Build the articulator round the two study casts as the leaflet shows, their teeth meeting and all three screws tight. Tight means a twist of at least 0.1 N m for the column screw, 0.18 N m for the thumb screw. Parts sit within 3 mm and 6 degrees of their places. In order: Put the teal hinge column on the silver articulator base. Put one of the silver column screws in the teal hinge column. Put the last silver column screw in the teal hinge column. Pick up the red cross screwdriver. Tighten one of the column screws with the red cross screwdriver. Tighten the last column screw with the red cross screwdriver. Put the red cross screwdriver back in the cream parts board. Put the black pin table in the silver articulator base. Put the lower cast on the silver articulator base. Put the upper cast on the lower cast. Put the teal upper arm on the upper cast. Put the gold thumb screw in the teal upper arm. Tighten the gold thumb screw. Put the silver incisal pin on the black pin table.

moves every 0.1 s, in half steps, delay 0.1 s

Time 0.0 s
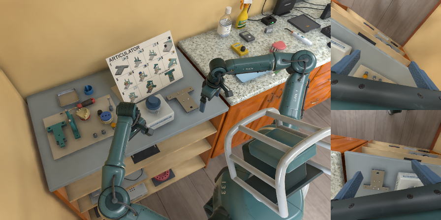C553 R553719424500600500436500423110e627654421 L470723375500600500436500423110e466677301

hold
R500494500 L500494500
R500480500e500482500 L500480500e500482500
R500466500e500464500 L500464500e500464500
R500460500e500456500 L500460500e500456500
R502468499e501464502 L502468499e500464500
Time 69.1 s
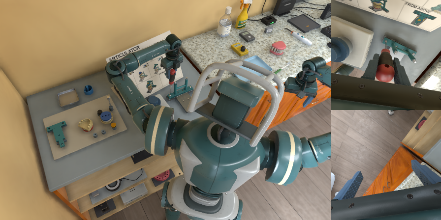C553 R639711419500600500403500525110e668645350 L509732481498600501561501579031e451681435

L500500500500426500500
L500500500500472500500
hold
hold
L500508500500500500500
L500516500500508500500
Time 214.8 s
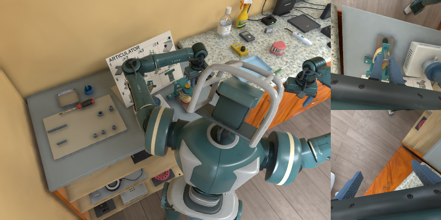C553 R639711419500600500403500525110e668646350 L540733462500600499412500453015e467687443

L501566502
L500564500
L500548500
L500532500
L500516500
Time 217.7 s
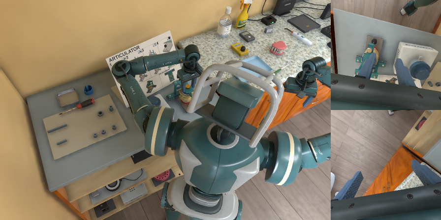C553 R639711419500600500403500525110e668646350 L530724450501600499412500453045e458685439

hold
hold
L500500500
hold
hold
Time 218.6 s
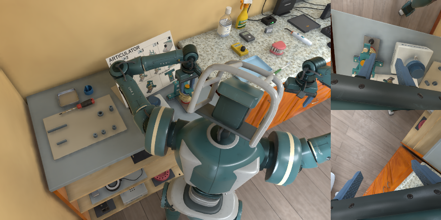C553 R639711419500600500403500525110e668646350 L528723449500600499412500453045e455684438

done
